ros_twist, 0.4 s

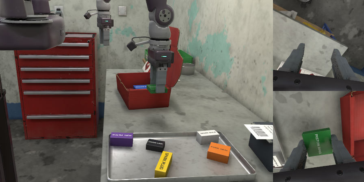R 440 -204 113, 0 -1 -100, 2 100 -1, 54. L 337 348 181, 1 1 -100, -14 99 0, 60. Base. Camera 177 -943 358, 24 92 -32, 97 -24 3

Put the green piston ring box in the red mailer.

right_twist: {linear: {x: 0.054, y: 0.220, z: -0.014}, angular: {x: 0.00, y: 0.01, z: 0.03}}
right_gripper: {position: 0.044}
left_twist: {linear: {x: 0.000, y: 0.001, z: 0.000}, angular: {x: 0.00, y: 0.00, z: 0.00}}
left_gripper: {position: 0.060}
cmd_vel: {linear: {x: 0.000, y: 0.000}, angular: {z: 0.000}}
